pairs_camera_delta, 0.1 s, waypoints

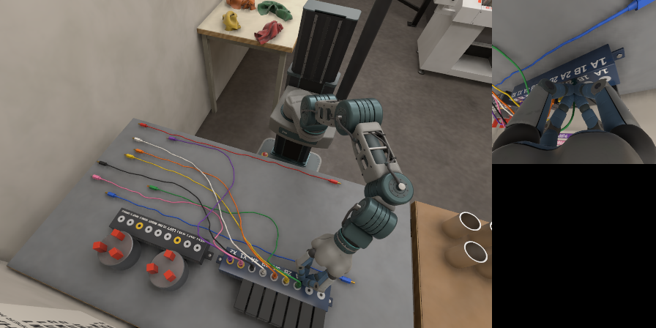R 168 314 668, -44 74 50, -1 56 -83, 4, tips 0 -11 156, 11 0 157, 0 11 156, -11 0 156. Base. Camera 806, 2 -56 -83

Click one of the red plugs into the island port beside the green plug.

position x=+4 y=-4 z=-1 grip=+16 thumb thumb_x=+0 thumb_y=-8 thumb_z=+2 index index_x=+8 index_y=+0 index_z=+1 middle middle_x=+0 middle_y=+8 middle_z=+1 ring ring_x=-8 ring_y=+0 ring_z=+1 | base forward=+0 left=+0 turn_left=+0.0
